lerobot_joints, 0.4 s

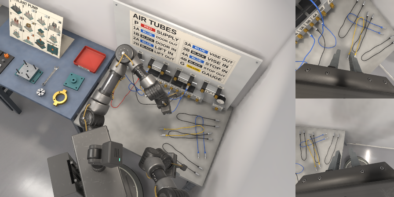R joints 149 7 -106 132 -70 23 55, 407 -118 280, 43 -21 -88, -43 -90 0, 28. L joints 126 39 -110 124 -71 5 -17, 509 237 198, 34 -7 -94, -20 -98 0, 28. Torso joints 656. Base. Camera 110 -330 1692, 18 40 -90, 94 -32 5
{"right_j1.pos": 148.6, "right_j2.pos": 6.7, "right_j3.pos": -106.3, "right_j4.pos": 132.3, "right_j5.pos": -69.8, "right_j6.pos": 22.7, "right_j7.pos": 54.8, "right_grip.pos": 25, "left_j1.pos": 126.0, "left_j2.pos": 38.8, "left_j3.pos": -110.1, "left_j4.pos": 124.3, "left_j5.pos": -71.0, "left_j6.pos": 5.0, "left_j7.pos": -16.7, "left_grip.pos": 25, "t1.pos": 655.6, "forward.pos": 0.0, "left.pos": 0.0, "turn_left.pos": 0.0}

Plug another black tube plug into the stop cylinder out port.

{"right_j1.pos": 148.7, "right_j2.pos": 6.8, "right_j3.pos": -106.2, "right_j4.pos": 132.4, "right_j5.pos": -69.9, "right_j6.pos": 22.9, "right_j7.pos": 54.7, "right_grip.pos": 25, "left_j1.pos": 118.0, "left_j2.pos": 33.0, "left_j3.pos": -111.6, "left_j4.pos": 110.3, "left_j5.pos": -65.0, "left_j6.pos": -2.9, "left_j7.pos": -26.2, "left_grip.pos": 25, "t1.pos": 654.9, "forward.pos": 0.0, "left.pos": 0.0, "turn_left.pos": 0.0}
